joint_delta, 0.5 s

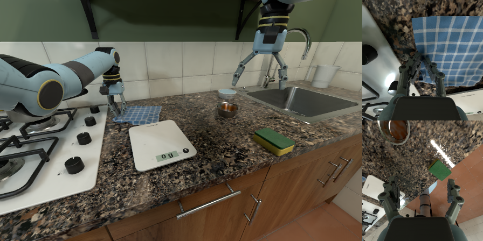R joints 87 -22 10 -2 -96 22, 641 5 170, 0 0 -100, 0 -100 0, 104. L joints 51 29 46 18 -99 6, 571 523 10, 0 0 -100, 43 -90 0, 8. Torso joints 494. Head 24 29. Camera 155 37 289, 80 36 -48, 41 -91 0

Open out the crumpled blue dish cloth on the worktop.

R499500502500499500500 L501495498497500503493
